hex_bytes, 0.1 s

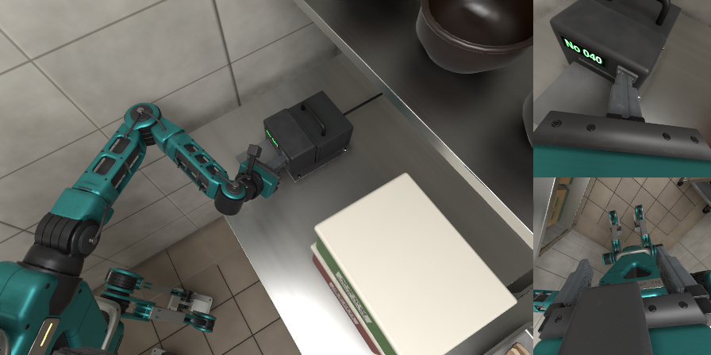R -273 479 -88, 0 100 0, -25 0 -97, 94. L -26 777 396, 51 54 67, 79 0 -61, 0. Camera 860, -7 91 41, 100 8 0

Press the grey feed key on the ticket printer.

8008008008008008000007F77F97F1800800800FFF
